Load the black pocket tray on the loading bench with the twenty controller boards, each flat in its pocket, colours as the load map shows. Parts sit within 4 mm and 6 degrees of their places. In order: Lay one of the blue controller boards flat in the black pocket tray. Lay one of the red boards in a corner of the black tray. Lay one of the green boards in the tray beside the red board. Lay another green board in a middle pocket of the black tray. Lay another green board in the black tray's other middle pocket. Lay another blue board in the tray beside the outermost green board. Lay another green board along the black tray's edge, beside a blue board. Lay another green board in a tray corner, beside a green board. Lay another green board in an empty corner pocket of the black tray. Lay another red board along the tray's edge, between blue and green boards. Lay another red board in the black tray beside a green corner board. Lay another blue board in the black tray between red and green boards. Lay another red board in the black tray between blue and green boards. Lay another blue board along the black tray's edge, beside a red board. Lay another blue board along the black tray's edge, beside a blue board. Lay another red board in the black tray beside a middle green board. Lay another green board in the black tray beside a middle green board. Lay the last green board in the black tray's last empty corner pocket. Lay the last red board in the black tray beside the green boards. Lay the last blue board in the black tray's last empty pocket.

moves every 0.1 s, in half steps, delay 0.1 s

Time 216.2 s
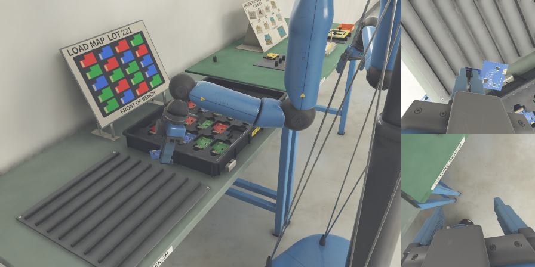C530 R659652637492590543598500519094e647616536 L472654484470595492474500597010e565617478

L566502587501536502500
L570500585503536501500
L571500582503534503500
L575500581503534503500
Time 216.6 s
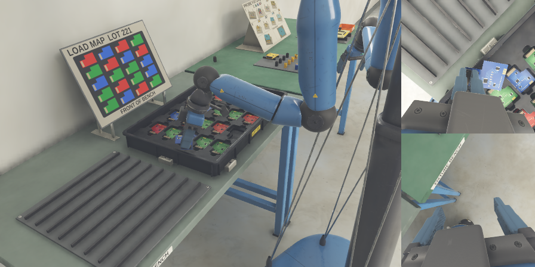C530 R659652637492590543598500519094e647616536 L487654503467594501501500600010e577616473

L577500580503534501500
L578502577501536502500
L579504576501536502500
L581508574503536501500
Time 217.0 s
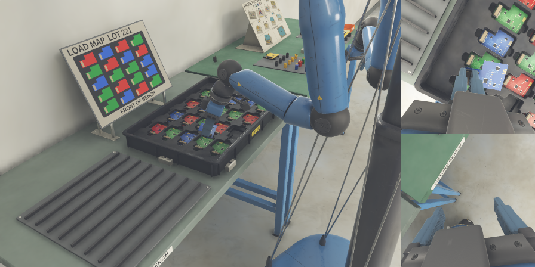C530 R659652637492590543598500519094e647616536 L504654520466594509527500596010e582614463

L581514569504536500500
L570524559502530499500
L554534544502524499500
L536536528502516499500
